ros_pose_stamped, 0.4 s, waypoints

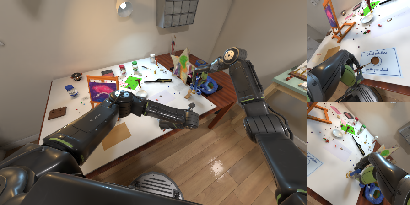R 644 -158 206, 1 0 -100, 68 74 1, 6, tips 15 34 124, 23 56 126, 6 55 126, -10 43 56, -22 42 51. L 423 -10 27, 7 -2 -100, -35 -94 -1, 0, tips 18 -36 106, 19 -53 108, 6 -45 63, -10 -43 56, -22 -42 51. Base. Head 10 48. Camera 102 12 592, 66 12 -74, 17 -98 0
right_pose: {position: {x: 0.6436, y: -0.1579, z: 0.2063}, orientation: {x: 0.363, y: 0.932, z: 0.003, w: 0.003}}
right_gripper: {position: 0.0064}
right_thumb: {thumb_x: 0.0147, thumb_y: 0.0342, thumb_z: 0.1240}
right_index: {index_x: 0.0235, index_y: 0.0562, index_z: 0.1256}
right_middle: {middle_x: 0.0056, middle_y: 0.0551, middle_z: 0.1257}
right_ring: {ring_x: -0.0102, ring_y: 0.0429, ring_z: 0.0562}
right_little: {little_x: -0.0218, little_y: 0.0415, little_z: 0.0506}
left_pose: {position: {x: 0.4225, y: -0.0104, z: 0.0269}, orientation: {x: 0.983, y: -0.179, z: 0.038, w: 0.004}}
left_gripper: {position: 0.0000}
left_thumb: {thumb_x: 0.0183, thumb_y: -0.0357, thumb_z: 0.1061}
left_index: {index_x: 0.0192, index_y: -0.0530, index_z: 0.1078}
left_middle: {middle_x: 0.0063, middle_y: -0.0452, middle_z: 0.0626}
left_ring: {ring_x: -0.0105, ring_y: -0.0432, ring_z: 0.0561}
left_little: {little_x: -0.0219, little_y: -0.0418, little_z: 0.0505}
base: {forward: 0.0000, left: 0.0000, turn_left: 0.000}
head: {pan: 0.173, tilt: 0.837}

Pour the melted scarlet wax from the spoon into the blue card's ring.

right_pose: {position: {x: 0.6436, y: -0.1576, z: 0.2066}, orientation: {x: 0.358, y: 0.934, z: 0.000, w: 0.003}}
right_gripper: {position: 0.0000}
right_thumb: {thumb_x: 0.0156, thumb_y: 0.0463, thumb_z: 0.1200}
right_index: {index_x: 0.0216, index_y: 0.0475, index_z: 0.1225}
right_middle: {middle_x: 0.0056, middle_y: 0.0505, middle_z: 0.1238}
right_ring: {ring_x: -0.0105, ring_y: 0.0423, ring_z: 0.0560}
right_little: {little_x: -0.0211, little_y: 0.0408, little_z: 0.0513}
left_pose: {position: {x: 0.4209, y: -0.0104, z: 0.0263}, orientation: {x: 0.983, y: -0.178, z: 0.035, w: 0.025}}
left_thumb: {thumb_x: 0.0191, thumb_y: -0.0405, thumb_z: 0.1040}
left_index: {index_x: 0.0198, index_y: -0.0491, index_z: 0.1049}
left_middle: {middle_x: 0.0063, middle_y: -0.0445, middle_z: 0.0631}
left_ring: {ring_x: -0.0098, ring_y: -0.0426, ring_z: 0.0559}
left_little: {little_x: -0.0216, little_y: -0.0418, little_z: 0.0505}
base: {forward: -0.0003, left: -0.0003, turn_left: 0.000}
head: {pan: 0.172, tilt: 0.837}
